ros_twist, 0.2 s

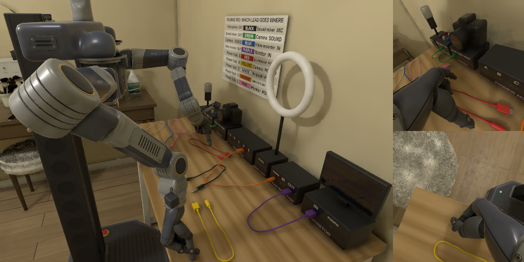R 252 -495 26, 61 -35 -71, -77 -3 -64, 0, tips 30 55 118, 19 39 120, 6 45 63, -10 43 56, -22 42 51. L 483 33 67, 32 -12 -94, -34 -94 0, 70, tips 16 11 123, 15 -105 124, 6 -44 74, -10 -40 66, -21 -39 59. Base. Camera 131 -900 567, 27 87 -43, 96 -29 0

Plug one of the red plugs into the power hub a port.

right_twist: {linear: {x: 0.000, y: 0.000, z: 0.000}, angular: {x: 0.00, y: 0.00, z: 0.00}}
right_gripper: {position: 0.000}
right_thumb: {thumb_x: 0.000, thumb_y: 0.000, thumb_z: 0.000}
right_index: {index_x: 0.000, index_y: 0.000, index_z: 0.000}
right_middle: {middle_x: 0.000, middle_y: 0.000, middle_z: 0.000}
right_ring: {ring_x: 0.000, ring_y: 0.000, ring_z: 0.000}
right_little: {little_x: 0.000, little_y: 0.000, little_z: 0.000}
left_twist: {linear: {x: 0.000, y: 0.000, z: 0.000}, angular: {x: 0.00, y: 0.00, z: 0.00}}
left_gripper: {position: 0.071}
left_thumb: {thumb_x: 0.000, thumb_y: 0.000, thumb_z: 0.000}
left_index: {index_x: 0.000, index_y: -0.005, index_z: -0.002}
left_middle: {middle_x: 0.000, middle_y: 0.000, middle_z: 0.000}
left_ring: {ring_x: 0.000, ring_y: 0.000, ring_z: 0.000}
left_little: {little_x: 0.000, little_y: 0.000, little_z: 0.000}
cmd_vel: {linear: {x: 0.000, y: 0.000}, angular: {z: 0.00}}
